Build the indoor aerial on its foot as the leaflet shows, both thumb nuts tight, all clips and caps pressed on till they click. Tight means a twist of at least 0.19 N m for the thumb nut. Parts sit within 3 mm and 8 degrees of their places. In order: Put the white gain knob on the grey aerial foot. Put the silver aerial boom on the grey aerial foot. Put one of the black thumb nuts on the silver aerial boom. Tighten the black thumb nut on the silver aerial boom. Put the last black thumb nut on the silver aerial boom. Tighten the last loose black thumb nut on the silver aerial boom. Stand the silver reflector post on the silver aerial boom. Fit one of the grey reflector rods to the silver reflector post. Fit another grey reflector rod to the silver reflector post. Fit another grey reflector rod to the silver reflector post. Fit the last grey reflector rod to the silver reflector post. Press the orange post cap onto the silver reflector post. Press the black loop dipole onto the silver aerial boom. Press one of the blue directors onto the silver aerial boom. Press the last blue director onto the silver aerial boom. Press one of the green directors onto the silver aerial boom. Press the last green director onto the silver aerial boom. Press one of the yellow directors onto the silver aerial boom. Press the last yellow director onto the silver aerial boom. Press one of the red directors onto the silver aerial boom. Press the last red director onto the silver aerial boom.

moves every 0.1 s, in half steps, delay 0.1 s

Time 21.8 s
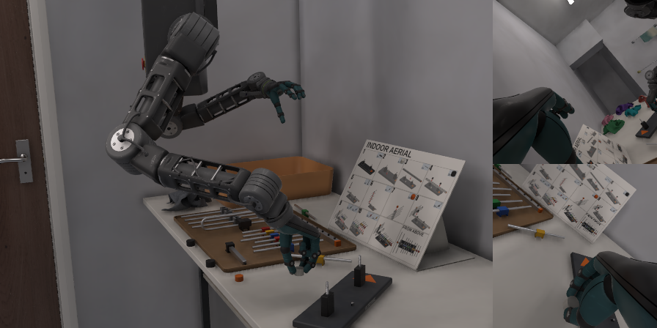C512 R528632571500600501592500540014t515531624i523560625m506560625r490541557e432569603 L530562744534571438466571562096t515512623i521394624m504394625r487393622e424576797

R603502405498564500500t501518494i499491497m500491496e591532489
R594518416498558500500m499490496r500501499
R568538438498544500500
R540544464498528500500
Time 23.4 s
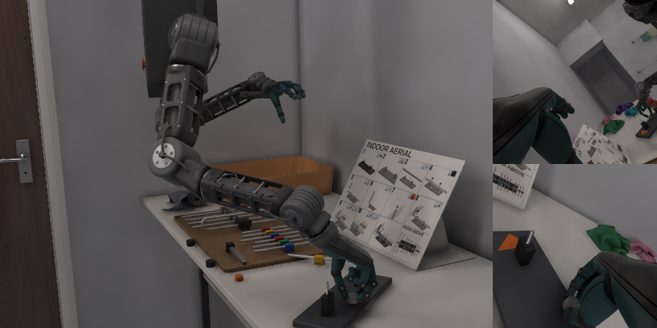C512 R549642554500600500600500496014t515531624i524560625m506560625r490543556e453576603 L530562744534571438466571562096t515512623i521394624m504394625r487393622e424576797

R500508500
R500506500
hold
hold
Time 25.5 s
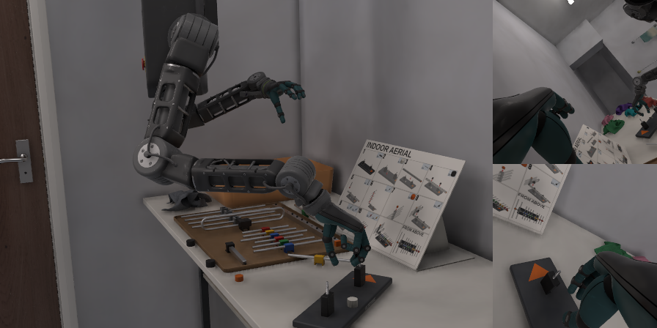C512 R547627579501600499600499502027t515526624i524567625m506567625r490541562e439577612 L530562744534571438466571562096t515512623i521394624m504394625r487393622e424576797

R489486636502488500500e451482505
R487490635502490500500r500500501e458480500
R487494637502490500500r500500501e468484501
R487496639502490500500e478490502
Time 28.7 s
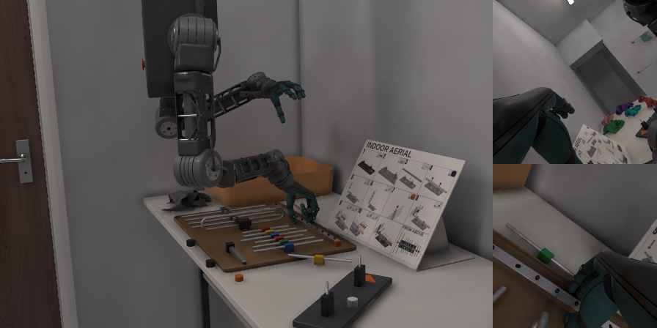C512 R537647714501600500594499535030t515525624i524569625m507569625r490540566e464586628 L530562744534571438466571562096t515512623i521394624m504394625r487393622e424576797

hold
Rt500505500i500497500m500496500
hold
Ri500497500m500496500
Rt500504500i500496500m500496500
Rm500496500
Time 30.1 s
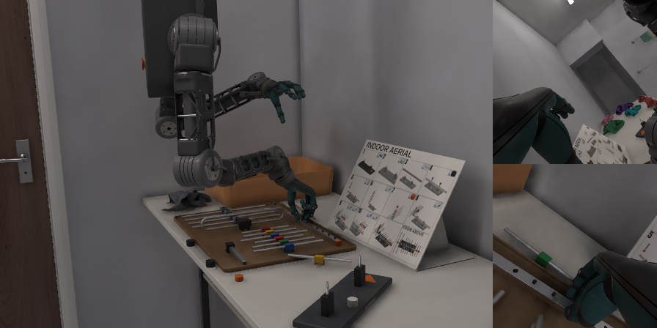C512 R537640714501600500594499535000t516546620i523555624m506553623r490540564e463586628 L530562744534571438466571562096t515512623i521394624m504394625r487393622e424576797

R500442498i499491497m499492497r500500497
R500514500t499492505i501500502m501501503r500500503
Rt499492504m501501503
Rt499496503i500497501m501499502
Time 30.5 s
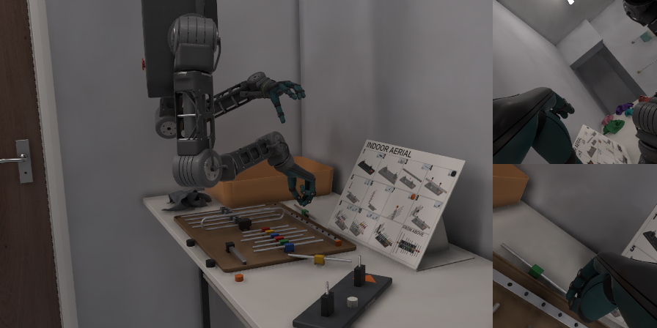C512 R537639714501600499594499535000t516542623i524556626m506552625r490540565e463586628 L530562744534571438466571562096t515512623i521394624m504394625r487393622e424576797

Rm500501500
Rt501511496i499493497m499495497r500500498
R498502498t501514495i499494497m499494497
R493500493502498500500t500503498i500501499m500501499r500500499
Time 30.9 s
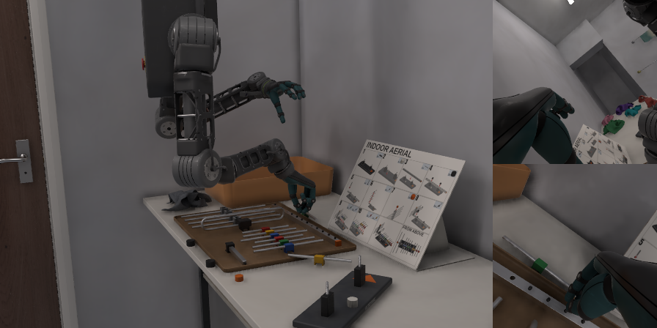C512 R537639714501600500594499535000t516544623i523552625m506551624r490540565e463586628 L530562744534571438466571562096t515512623i521394624m504394625r487393622e424576797

R491498491502496502500t500488501i501511501m500512501r500500501
Rt499480501i500515500m500517501r500500502
Ri500514500m500515501
R500500500
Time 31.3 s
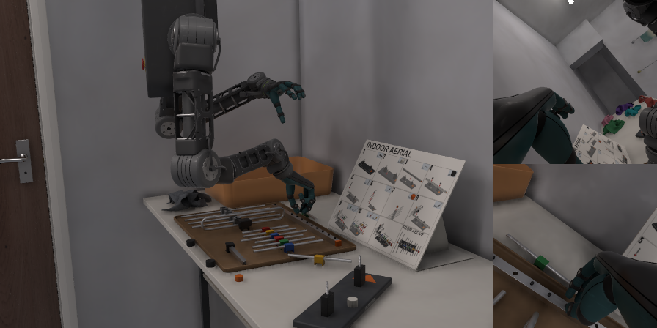C512 R535639712500600500593500537019t515530624i524564625m506565625r490540566e462585626 L530562744534571438466571562096t515512623i521394624m504394625r487393622e424576797

hold
R500504500
R505516507498502498500
R507528509
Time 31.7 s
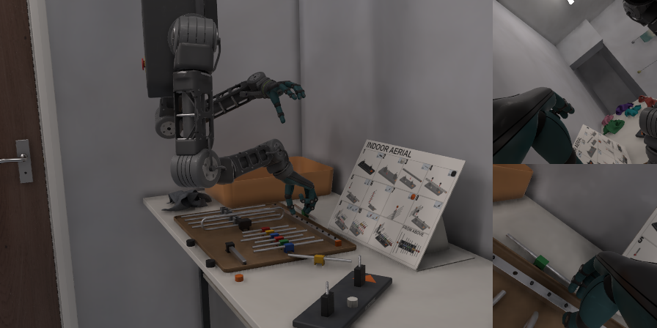C512 R536640713501600500593499536030t515525624i524570625m506570625r490540566e462585627 L530562744534571438466571562096t515512623i521394624m504394625r487393622e424576797

R505540507
R502540500
R500524500
hold
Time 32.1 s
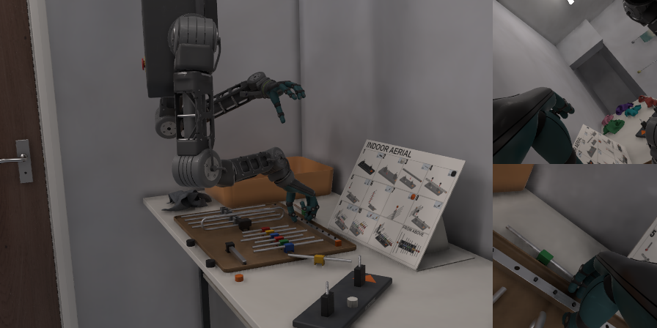C512 R536647714501600500593499536030t515524624i524570625m506570625r490540566e463586629 L530562744534571438466571562096t515512623i521394624m504394625r487393622e424576797

hold
hold
Rt500505500i500496500m500495500
hold
Ri500496500m500495500
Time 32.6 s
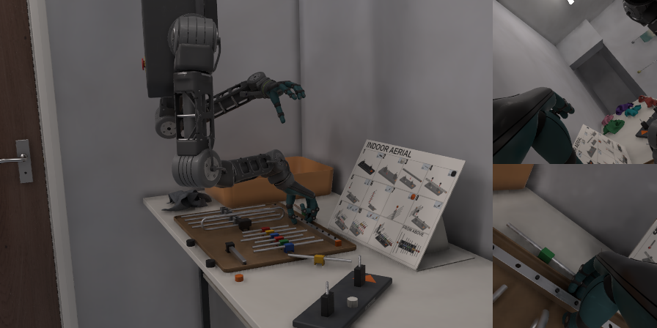C512 R536647714501600500593499536026t515527624i524567625m506567625r490540566e463586629 L530562744534571438466571562096t515512623i521394624m504394625r487393622e424576797

Rt500504500i500496500m500495500
Ri500496500m500495500
Rt500503500i500496500m500495500
Rt500503500i500496500m501500500
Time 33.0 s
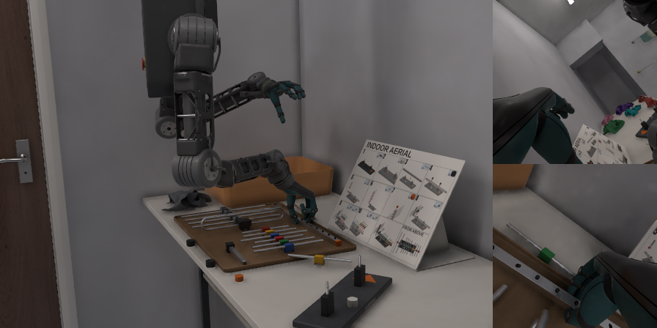C512 R536647714501600500593499536016t515531624i524562625m506561625r490540566e463586629 L530562744534571438466571562096t515512623i521394624m504394625r487393622e424576797

Rt500499500i500496500m500501500
Ri500498500
Rt501509498i499497499m499494498r500500499
Rt502522492i498492496m499488495r500500497
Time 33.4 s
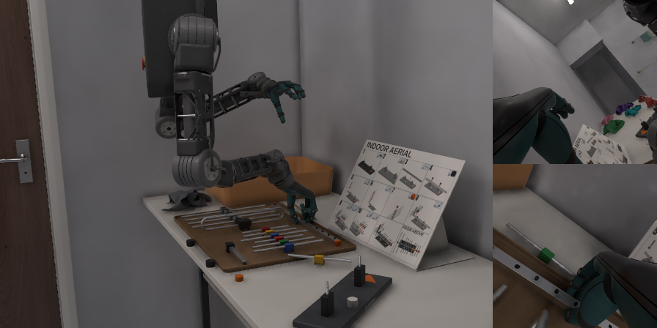C512 R536647714501600500593499536014t515531624i524560625m506560625r490540566e463586629 L530562744534571438466571562096t515512623i521394624m504394625r487393622e424576797

Rt504531487i497486494m499485493
Rt504530487i497485494m500485493r500500497
R500494500r500500497
R500476500t503529487r500500497
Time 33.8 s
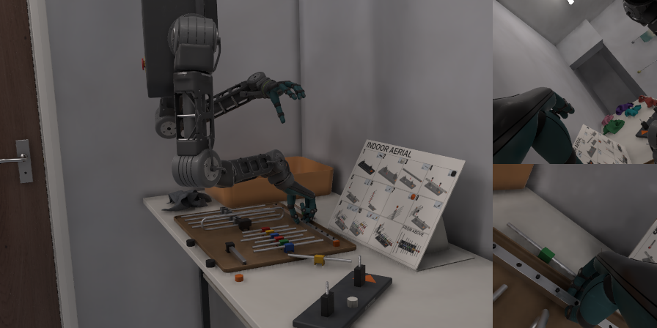C512 R536646714501600500593499536010t515534624i523559625m507559625r490540561e463586628 L530562744534571438466571562096t515512623i521394624m504394625r487393622e424576797

R502458500r500500497
R502446500e507498491
R502442498r500501497
R500438496
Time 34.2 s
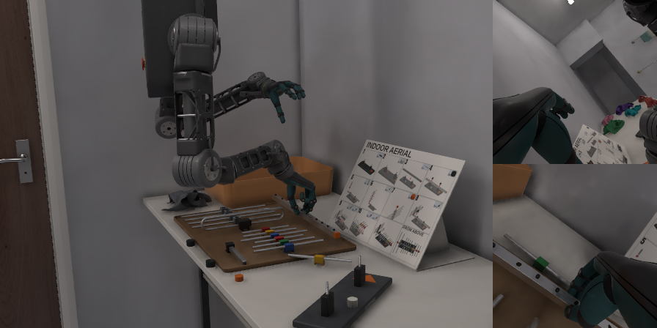C512 R537635713501600500593499536010t515534624i523559625m508559625r490541558e463585627 L530562744534571438466571562096t515512623i521394624m504394625r487393622e424576797

R501434486500494500500
R504424456500480500500r500501499
R509422421500462500500
R512432389500448502500
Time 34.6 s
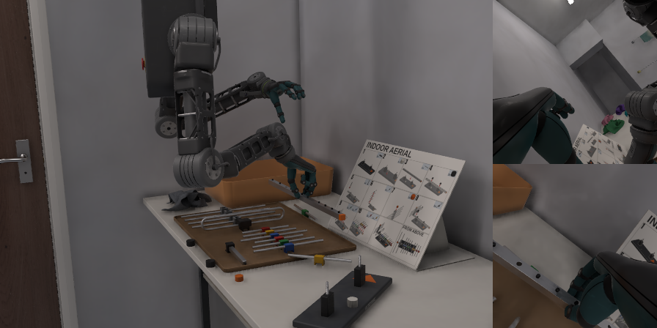C512 R537620702501600500585499553010t515534624i523559625m508559625r490542556e467582615 L530562744534571438466571562096t515512623i521394624m504394625r487393622e424576797

R512448375500442502500i499486494m498485492r499501499
R510460368500442502500
R510472368500444502500
R512480369500444502500i497487495m497484492
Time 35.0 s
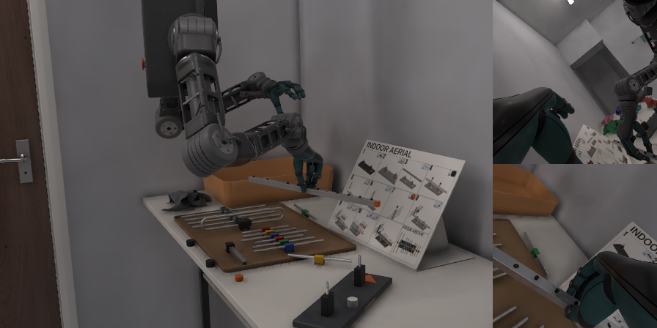C512 R539613678501600499560500580010t515534624i525559624m508559625r489543556e476561582 L530562744534571438466571562096t515512623i521394624m504394625r487393622e424576797

R512484371500446502500
R514488373502450502500
R516494375502452500500
R516498377500454500500
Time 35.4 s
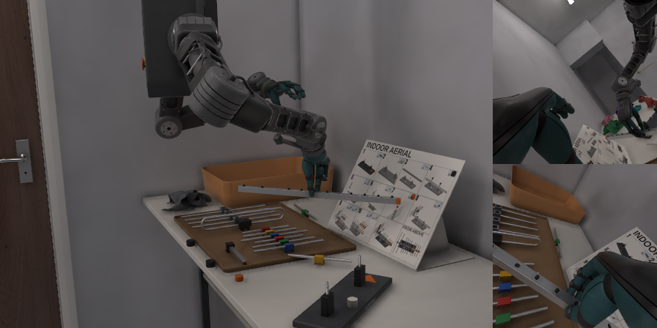C512 R541610652500600500526500597010t515534624i524559625m507559625r489543556e482530565 L530562744534571438466571562096t515512623i521394624m504394625r487393622e424576797

R514500377500452500500
R514502375500450502500
R513504367500446502500
R513506363500444500500
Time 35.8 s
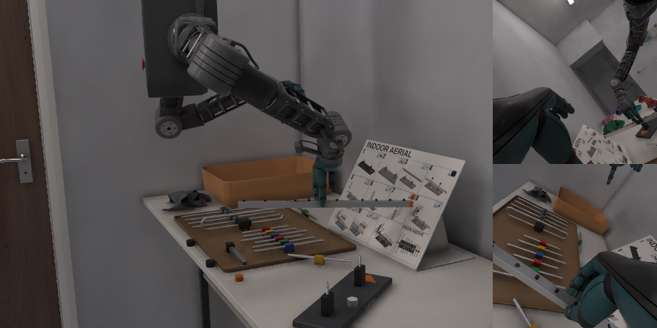C512 R544610622500600500484500599010t515534624i524559625m507559625r489543556e483518562 L530562744534571438466571562096t515512623i521394624m504394625r487393622e424576797

R513510359500442500500
R513514359500440502500
R511520360500440502500
R511526360498440500500
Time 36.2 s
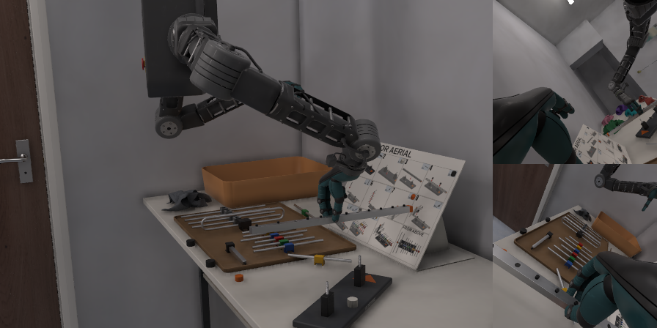C512 R547613593500600502445499583010t515534624i524559625m507559625r489543556e484525564 L530562744534571438466571562096t515512623i521394624m504394625r487393622e424576797

R511532360498438500500
R510538372498440502500
R507544402496452502500
R504542434496468502500
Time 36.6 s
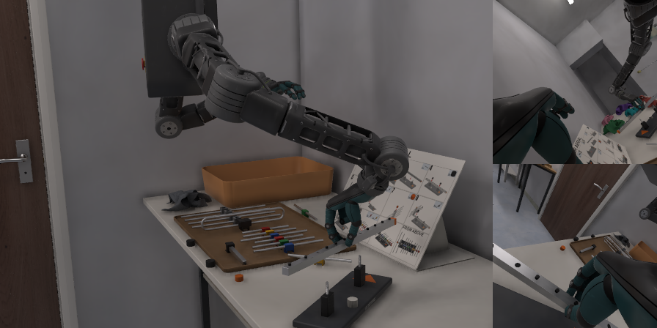C512 R549621569500600502418499558010t515534624i524559625m507559625r489543556e491537570 L530562744535571438466571562096t515512623i521394624m504394625r487393622e424576797

R503526468496484502500
R501510490
hold
R500502500
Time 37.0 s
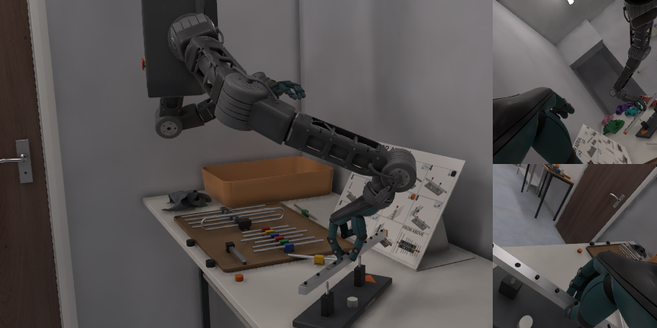C512 R549623567499600501416499554010t515534624i524559625m507559625r489543556e494539573 L530562744534571438466571562096t515512623i521394624m504394625r487393622e424576797

Rt505528487i498488495
hold
hold
Rt503528488i497487495
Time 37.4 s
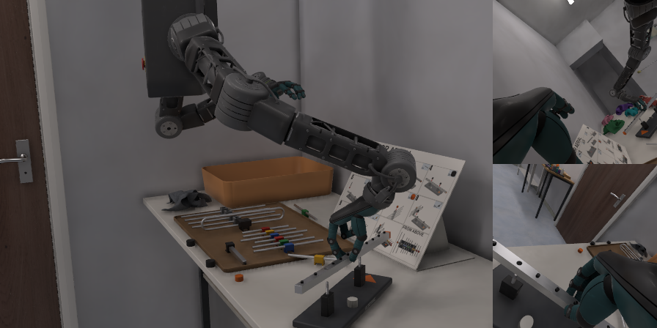C512 R549624567499600500416499554010t517535624i525560625m507559625r489543556e494540573 L530562744534571438466571562096t515512623i521394624m504394625r487393622e424576797

hold
Rt501528488
hold
hold
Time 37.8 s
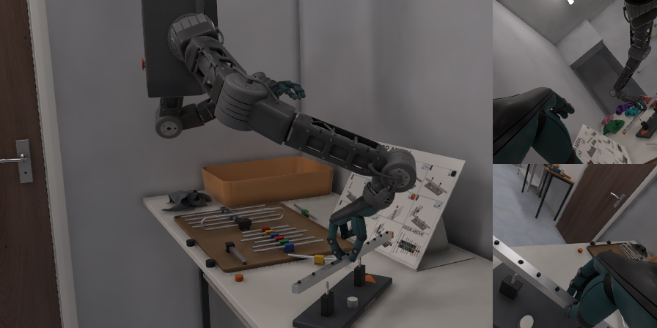C512 R549624567499600500416499554010t516534624i524560625m507559625r489543556e494540573 L530562744534571438466571562096t515512623i521394624m504394625r487393622e424576797

hold
hold
R500500500506494501500
R500502502512490501500
hold
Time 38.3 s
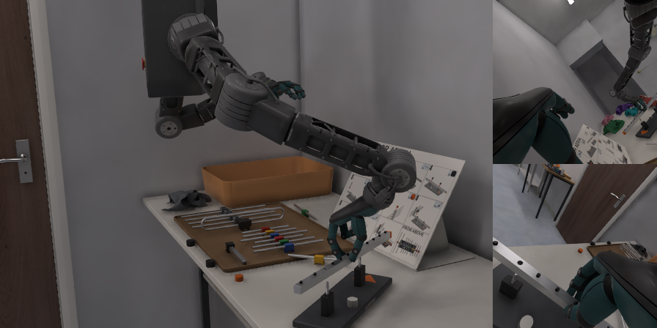C512 R549624567499600503414498552010t516534624i524560625m507559625r489543556e495540573 L530562744534571438466571562096t515512623i521394624m504394625r487393622e424576797

hold
hold
hold
hold
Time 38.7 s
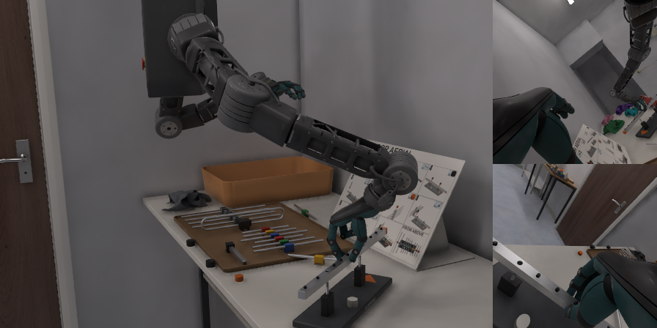C512 R549624567499600506414496550010t516534624i524560625m507559625r489543556e495541574 L530562744534571438466571562096t515512623i521394624m504394625r487393622e424576797

R500502500
R500504500
R500508500
R500510500
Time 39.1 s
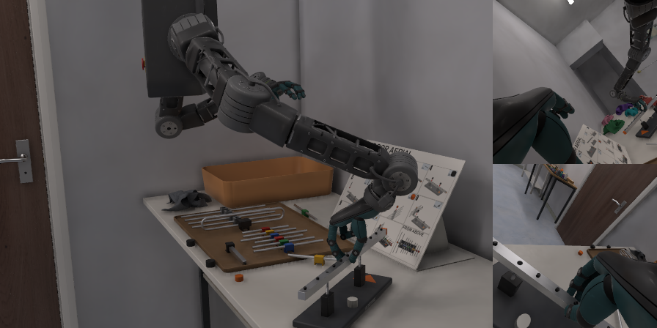C512 R549625567499600506414496550010t516534624i524560625m507559625r489543556e495541574 L530562744534571438466571562096t515512623i521394624m504394625r487393622e424576797

R500512500
R500512500
hold
hold
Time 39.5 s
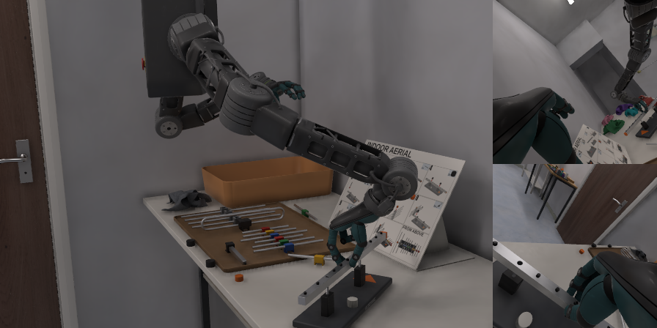C512 R549627567499600506414496550010t516534624i524560625m507559625r489543556e496542575 L530562744534571438466571562096t515512623i521394624m504394625r487393622e424576797

hold
R500510500
R500522500
R500526502
R500522500
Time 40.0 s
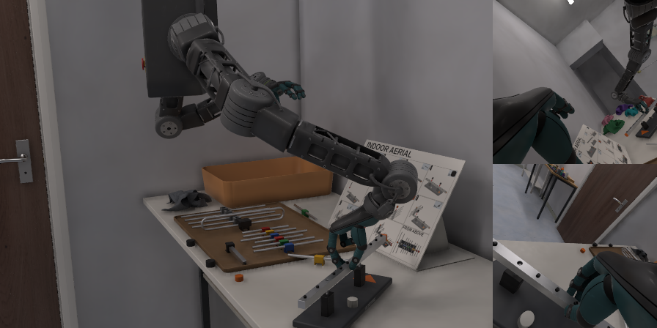C512 R549630567499600506414496550010t516534624i524560625m507559625r489543556e497544577 L530562744534571438466571562096t515512623i521394624m504394625r487393622e424576797

R500514498
hold
hold
R500500500t503521492i498490496m499488494
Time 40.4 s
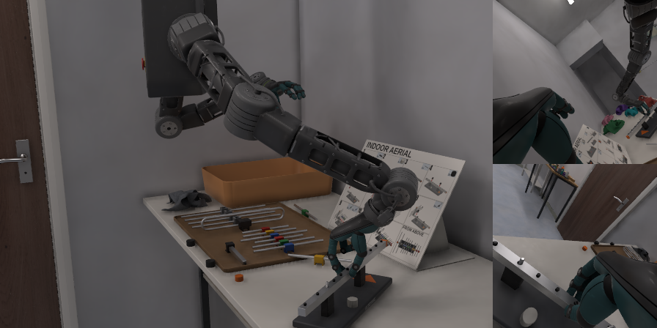C512 R549632567499600506414496550010t516534624i524560625m507559625r489543556e498545578 L530562744534571438466571562096t515512623i521394624m504394625r487393622e424576797

R500494500t501507498i499497499m500496498
R500476500t500499500i500501500m500501500
R500458498t499497500i500503500m500503500
R500442496t500496500i500505500m500505500
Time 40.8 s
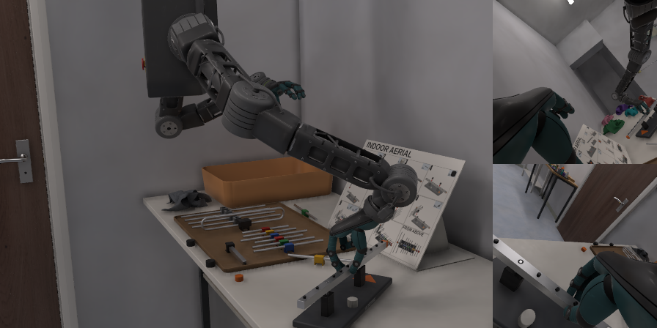C512 R549628567499600505414496550015t516532624i524562625m507561625r489543556e496543575 L530562744534571438466571562096t515512623i521394624m504394625r487393622e424576797

R500440498t499494500i500507500m499507500r500498504
R500460500i500504500m499505500r500499505
Rt499498500r501499505
R500500502r501499506
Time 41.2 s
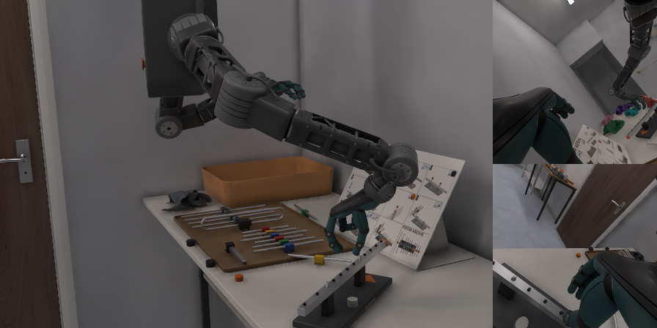C512 R549619567499600505414496550026t515526624i524567625m506567625r490542560e493538572 L530562744534571438466571562096t515512623i521394624m504394625r487393622e424576797

hold
R500498500r500499504
R500492500e500486498 L500492500e500492500
R500478500e502472498 L500476500e500478500
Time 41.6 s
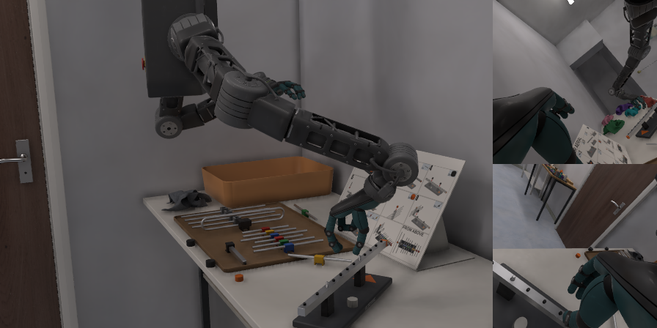C512 R549618567499600505414496550026t515527624i524567625m506567625r490540566e494537572 L530561744534571438466571562096t515512623i521394624m504394625r487393622e424576797

R500460498e500460498 L500460500e500462500
R500450500e498454498 L500450500e502456502
R500448500e498452498 L500448500e504456504
R500452500e498454498 L500452500e504458502
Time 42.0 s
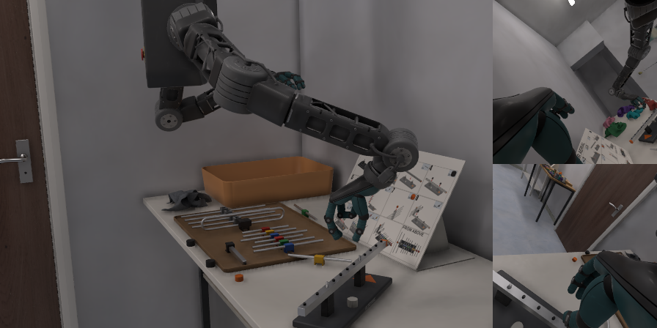C512 R549609567499600505414496550026t515527624i524567625m506567625r490540566e493528571 L530552744534571438466571562096t515512623i521394624m504394625r487393622e425567798

R500456500e500458500 L500456500e500458500
R500460500e500460500 L500458500e500458500
R500460500e500460500 L500458500e500458500
R500460500e500460500 L500460500e500458500
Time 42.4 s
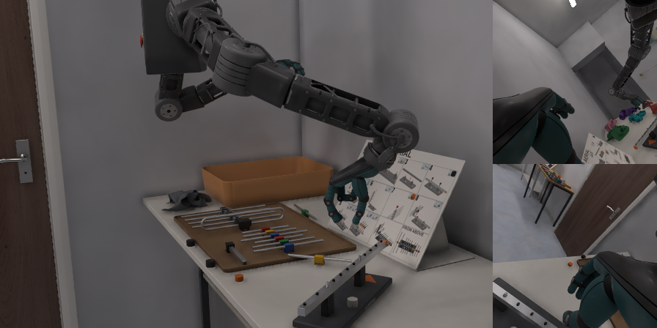C512 R549599567499600506414496550026t515527624i524567625m506567625r490540566e493519571 L530541744534571438466571562096t515512623i521394624m504394625r487393622e425558798

R500464500e502462502 L500466500e498458498
R500476500e504470504 L500478500e495464493
hold
hold
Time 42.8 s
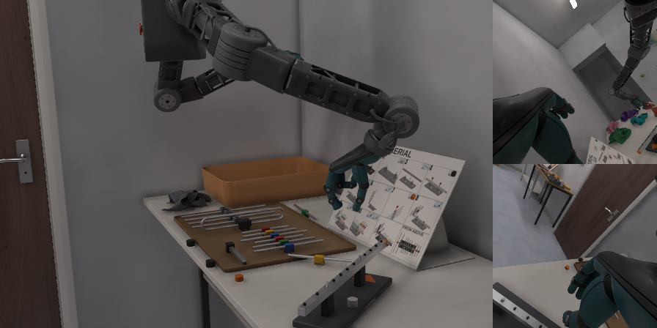C512 R549595567499600506414496550026t515527624i524567625m506567625r490540566e494513572 L530538744534571438466571562096t515512623i521394624m504394625r487393622e424551797

hold
hold
hold
R500500502
R497506506
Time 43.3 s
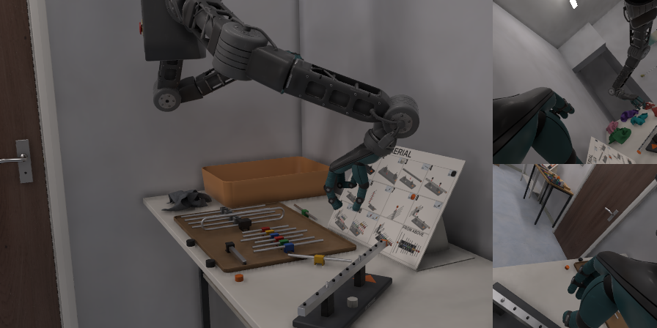C512 R549595567499600505414496550026t515527624i524567625m506567625r490540566e494513572 L530538744534571438466571562096t515512623i521394624m504394625r487393622e424552797

R494516518502498500500
R487530531502496502500
R480544546502494504500e489532513
R472554560502494504500e482542516
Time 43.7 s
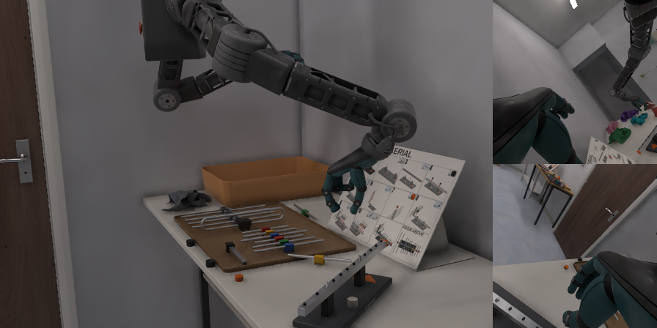C512 R546601573497600506412495548026t515527624i524567625m506567625r490540566e493517573 L530538744534571438466571562096t515512623i521394624m504394625r487393622e424552797

R463564573504494504500e476546518
R454568584506494503500e468550519
R443572593506494503500e460554524
R430572600506496503500e449556527
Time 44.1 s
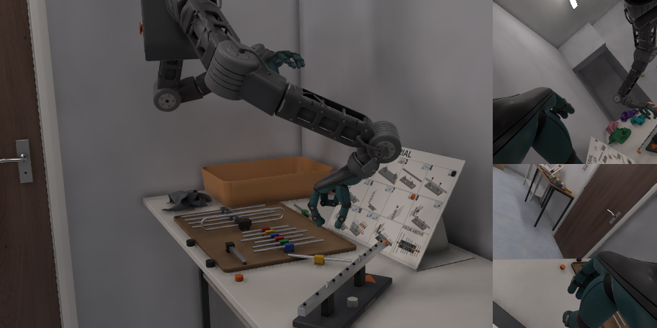C512 R537615590494599509410491544026t515527624i524567625m506567625r490540566e486527577 L530538744534571438466571562096t515512623i521394624m504394625r487393622e424551797

R422570603506498503500e439558530
R414562604508502501500e429556531
R408554602508506501500e418550535
R405544595506510499500e408542536
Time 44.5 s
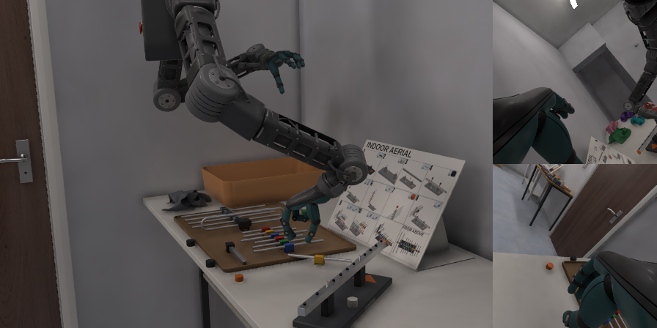C512 R519628612493599514411488544026t515527624i524567625m506567625r490540566e471539584 L530538744534571438466571562096t515512623i521394624m504394625r487393622e424551797

R405536590504514498500e400536539
R406524580502518498500e396526540
R409514566500522498500e394514540
R413506550496524498500e394502540
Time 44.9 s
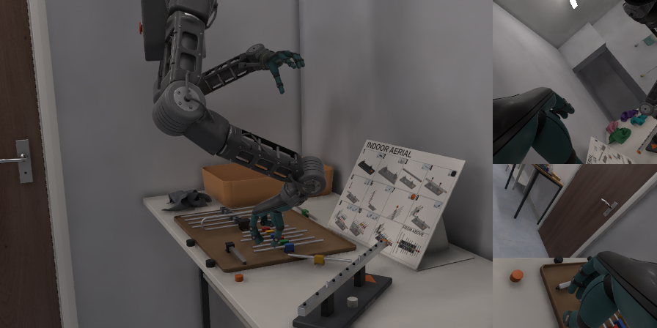C512 R502634628496599516416488553026t515527624i524567625m506567625r490540566e450544592 L530538744534571438466571562096t515512623i521394624m504394625r487393622e424552797

R418500537494524497500e398494541
R425496525492524499500e404488539
R432492514492524499500e412482538
R441488505490524499500e420476537
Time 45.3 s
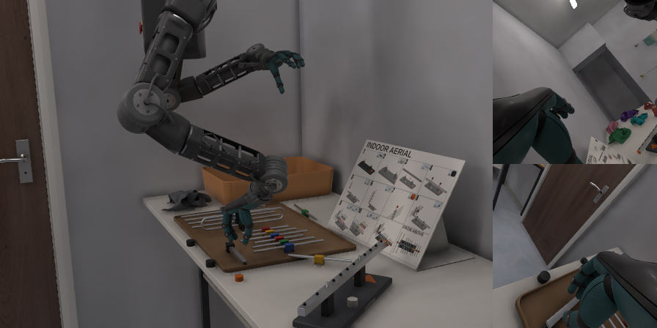C512 R484634634500599511428492569026t515527624i524567625m506567625r490540566e429542601 L530538744534571438466571562096t515512623i521394624m504394625r487393622e424552797

R446486499488522501500e431472532
R454486494488520501500e443474527
R463488490490516501500e454476524
R473490491492512501500e466482519
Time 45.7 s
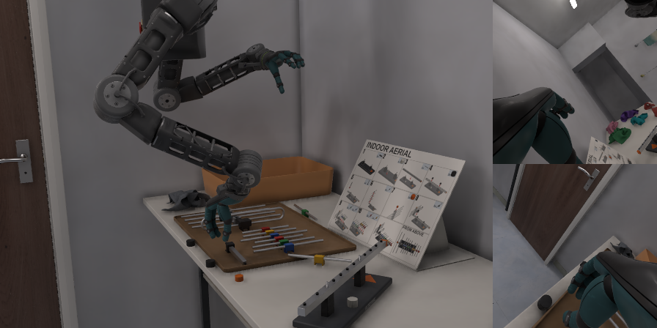C512 R474631633501600504438498579026t515527624i524567625m506567625r490540566e416536607 L530538744534571438466571562096t515512623i521394624m504394625r487393622e424552797

R482492494e477488512
R490496497498504500500
hold
hold
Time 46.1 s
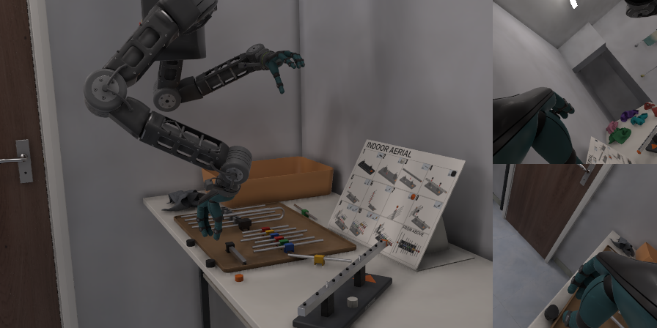C512 R471630632501600500442500582026t515527624i524567625m506567625r490540566e413535609 L530538744534571438466571562096t515512623i521394624m504394625r487393622e424552797

R500500500
hold
R498506500t500496500i500504500m500504500
R498520500
R500536500
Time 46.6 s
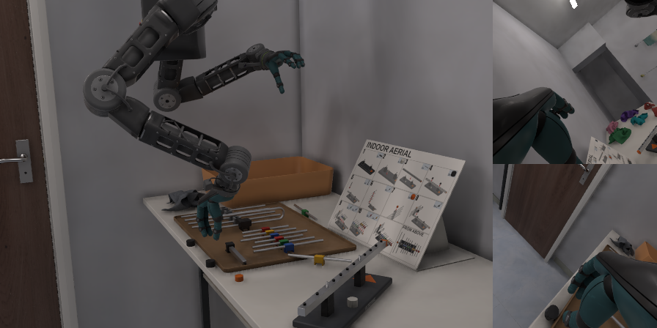C512 R471632632500600501442500582032t515524624i524570625m506570625r490540566e414535609 L530538744534571438466571562096t515512623i521394624m504394625r487393622e424552797

R500546498
R500544498
R498526500
hold
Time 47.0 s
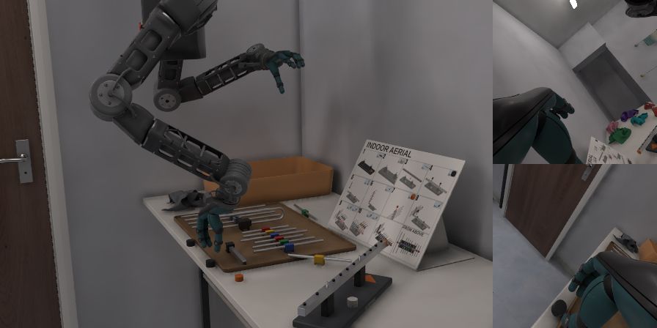C512 R471640632500600501442500582034t515523624i524571625m506571625r490540566e417539609 L530538744534571438466571562096t515512623i521394624m504394625r487393622e424552797

R500500500
hold
R500504500
R494518499498500500500
